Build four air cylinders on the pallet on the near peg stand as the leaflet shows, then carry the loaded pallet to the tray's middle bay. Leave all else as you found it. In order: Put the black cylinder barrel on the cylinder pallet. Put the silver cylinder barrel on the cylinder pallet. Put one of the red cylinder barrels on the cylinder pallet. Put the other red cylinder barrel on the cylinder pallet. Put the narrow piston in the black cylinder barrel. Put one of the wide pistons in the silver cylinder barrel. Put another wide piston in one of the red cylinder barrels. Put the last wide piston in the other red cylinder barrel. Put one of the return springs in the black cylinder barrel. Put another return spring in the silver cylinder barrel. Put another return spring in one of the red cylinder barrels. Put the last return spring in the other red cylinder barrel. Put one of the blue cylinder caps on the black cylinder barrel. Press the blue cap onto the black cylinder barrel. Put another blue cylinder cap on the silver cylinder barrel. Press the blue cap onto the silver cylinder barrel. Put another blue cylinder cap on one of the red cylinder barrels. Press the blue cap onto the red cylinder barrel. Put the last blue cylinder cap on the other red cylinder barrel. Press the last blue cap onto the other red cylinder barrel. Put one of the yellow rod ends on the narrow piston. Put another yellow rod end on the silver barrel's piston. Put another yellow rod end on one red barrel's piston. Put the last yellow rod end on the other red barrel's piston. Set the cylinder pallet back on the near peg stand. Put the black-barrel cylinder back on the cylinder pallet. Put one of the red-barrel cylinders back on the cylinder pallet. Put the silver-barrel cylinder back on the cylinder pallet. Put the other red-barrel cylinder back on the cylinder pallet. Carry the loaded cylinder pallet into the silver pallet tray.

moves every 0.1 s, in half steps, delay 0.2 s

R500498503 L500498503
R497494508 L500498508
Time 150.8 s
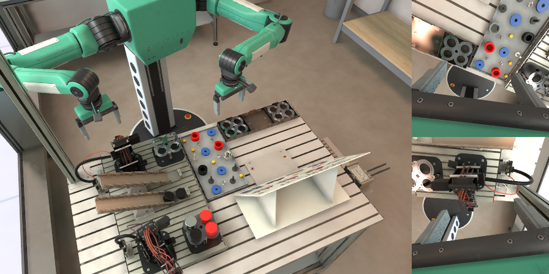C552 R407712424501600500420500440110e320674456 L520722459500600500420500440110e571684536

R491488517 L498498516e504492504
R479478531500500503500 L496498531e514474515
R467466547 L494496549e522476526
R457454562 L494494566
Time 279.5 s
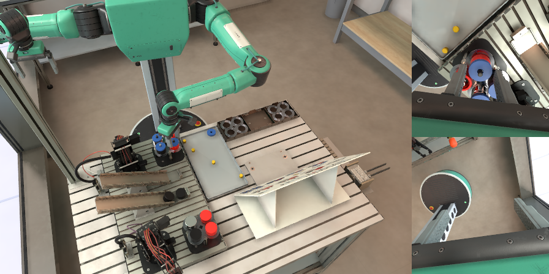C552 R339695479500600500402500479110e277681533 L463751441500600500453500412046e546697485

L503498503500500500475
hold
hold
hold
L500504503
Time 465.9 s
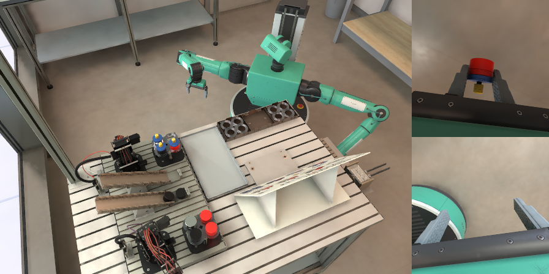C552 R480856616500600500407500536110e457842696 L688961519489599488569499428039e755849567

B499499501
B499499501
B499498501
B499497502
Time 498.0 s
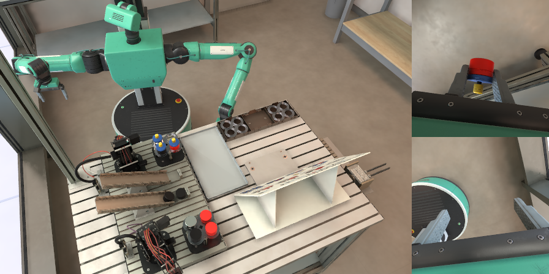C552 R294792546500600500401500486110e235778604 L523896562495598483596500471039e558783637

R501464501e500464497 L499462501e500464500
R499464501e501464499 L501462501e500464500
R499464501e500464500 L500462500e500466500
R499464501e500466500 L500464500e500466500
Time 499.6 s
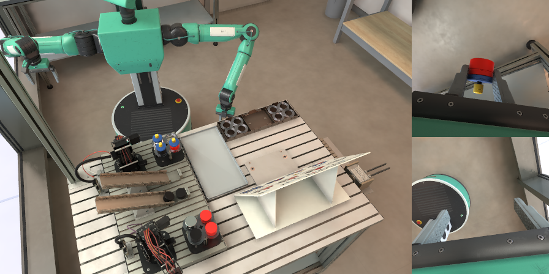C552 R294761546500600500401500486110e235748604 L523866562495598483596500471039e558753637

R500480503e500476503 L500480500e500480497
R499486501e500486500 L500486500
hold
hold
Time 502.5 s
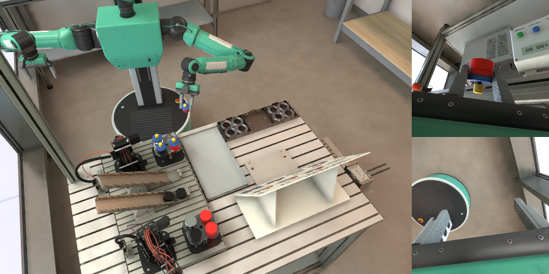C552 R294756546500600500401500486110e235742604 L468782517485585449596500471039e547772593

L473410443487500504500
L476410440487500504500
L478412436487500504500
L479416431486500505500
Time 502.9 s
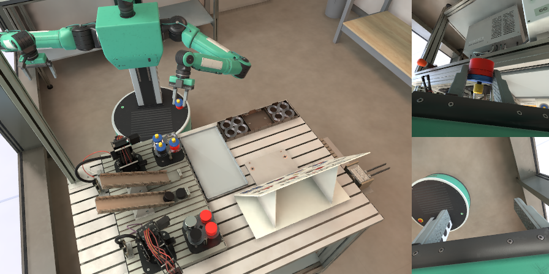C552 R294756546500600500401500486110e235742605 L463762504483579442596500471039e540768576

L482420429486500505500
L485422423486500505500
L487428419486500502500
L490436413486500502500
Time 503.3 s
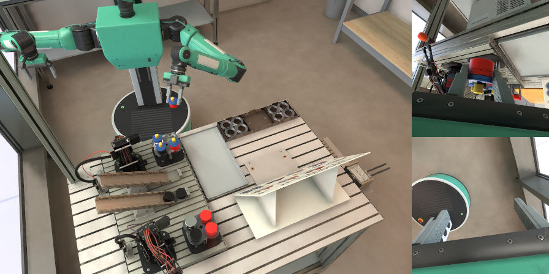C552 R294756546500600500401500486110e235742605 L459745488480573435596500471039e532762563

L493446408487500504500
L497460404487500504500
L501474402487500504500
L504496417490500504500
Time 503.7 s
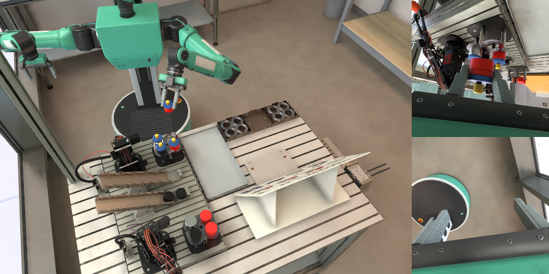C552 R294756546500600500401500486110e235742605 L457734467479567429596499471039e524756553

L505516435491500503500
L505524462
L506520483
L503510497
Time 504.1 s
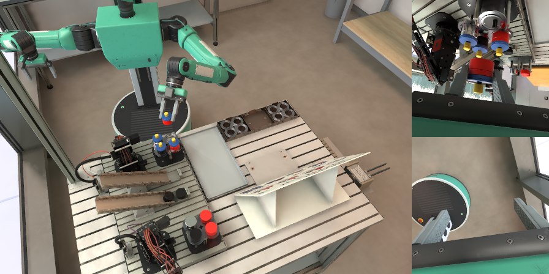C552 R294756546500600500401500486110e235743605 L457735453477563425596500471039e519757549

hold
hold
L503500503
hold
hold
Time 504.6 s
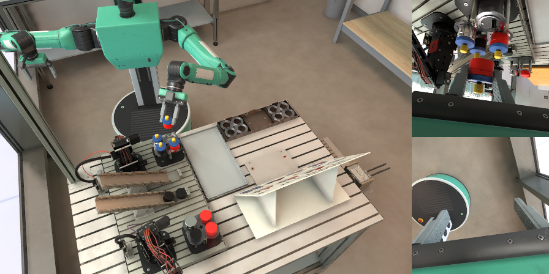C552 R294756546500600500401500486110e235743605 L458737452477562425596499471039e519758550

hold
L504498504
hold
hold
hold
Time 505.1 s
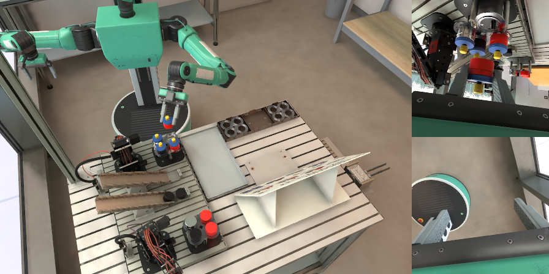C552 R294756546500600500401500486110e235743605 L458737452477562425596499471039e520758550

L500504500500498500500
L502512496499496501500
L504528493499496501500
L504538493500494500500
L503538494
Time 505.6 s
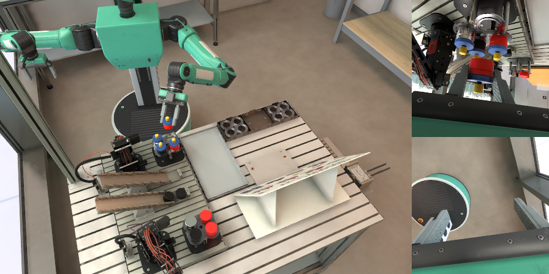C552 R294756546500600500401500486110e235743605 L458739451478562425596500472039e520760550

L503534497
L503524500
L501512501
L503504503
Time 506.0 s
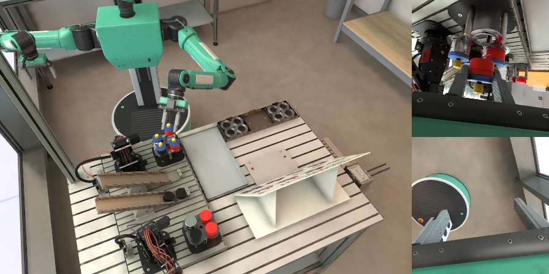C552 R294756546500600500401500486110e235743605 L458748450480562424597500474039e520764552

L503500503
hold
hold
L500500503
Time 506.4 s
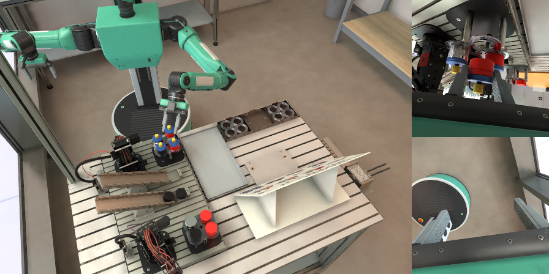C552 R294756546500600500401500486110e235743605 L459749450480562424597500474039e520765552

L500504503
L501508504
L503510503
L503510503
L501510501
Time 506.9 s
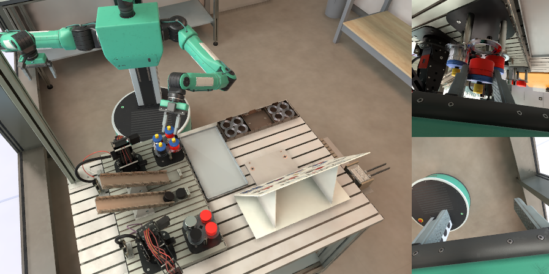C552 R294756546500600500401500486110e235743605 L458751450480562424597500474039e520766552

L501510501
L500510503
L501510504
L503510503
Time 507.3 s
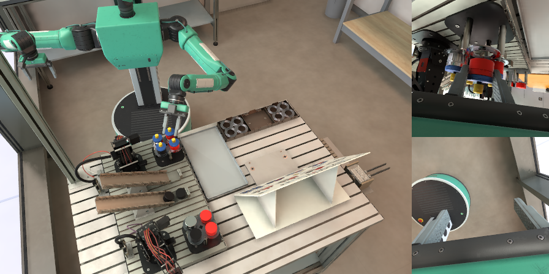C552 R294756546500600500401500486110e235743605 L458753450480562424597500474039e521767553

L501508501
L501506501
L500504503
L500504503
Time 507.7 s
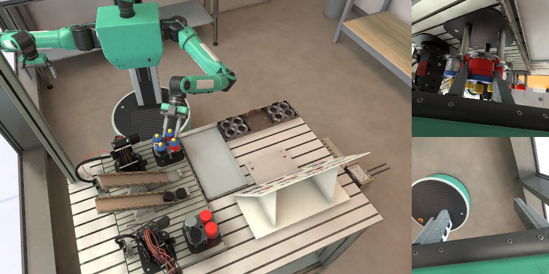C552 R294756546500600500401500486110e235743605 L459755450480562424597500474039e521768554

hold
L501502501
hold
L503504503
hold
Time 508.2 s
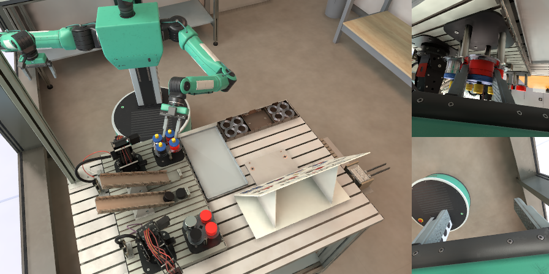C552 R294756546500600500401500486110e235742605 L458756450480562424597500474039e521769554

L501498501500500500500
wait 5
L503498503500498500510
L503498503500498500507
L501498501500500500500
hold
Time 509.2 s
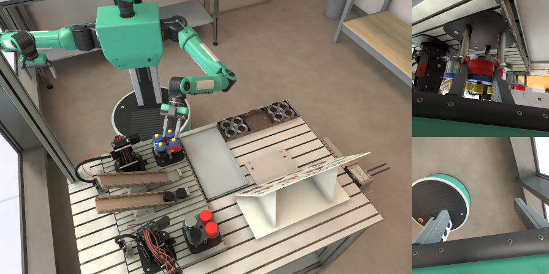C552 R294756546500600500401500486110e235743605 L458756450481562424597500475039e521769554

hold
hold
L501496504
L503486509
L507472516
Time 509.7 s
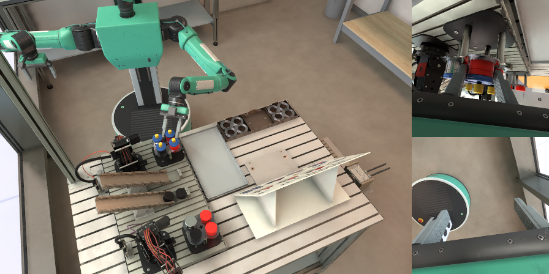C552 R294756546500600500401500486110e235743605 L458756450480562424597500475046e521769554

L508450526
L506436530501504499504
L505438526500514494500
L500450517500522489505
